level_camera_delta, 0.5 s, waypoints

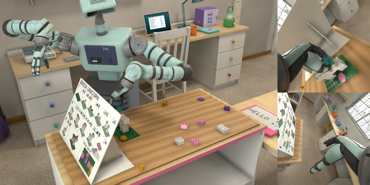R -468 466 1198, 0 100 -3, -20 -3 -98, 81, tips 13 -10 103, 18 89 104, 3 89 105. L -129 669 1179, -1 100 -2, 85 2 52, 28, tips 13 -18 104, 20 -58 105, 6 -58 105. Base. Camera 797, -2 45 89, 100 4 0

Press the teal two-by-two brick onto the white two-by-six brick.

R501500500500500500500t500500500 L502504498500500500485t501494499i500503499m500504499 B500500500
